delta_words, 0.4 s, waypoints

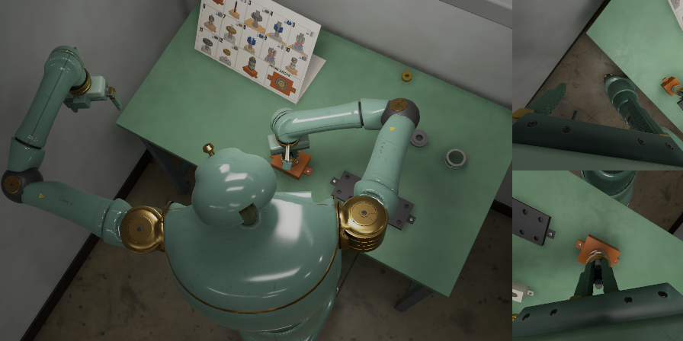R -41 1563 607, 0 100 0, -98 0 -18, 15. L -539 1298 657, 0 100 0, 100 0 0, 110. Base. Camera 2548, -9 94 34, 100 9 0

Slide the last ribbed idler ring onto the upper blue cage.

R right 6 up 12 near 19 L right 0 B500500500
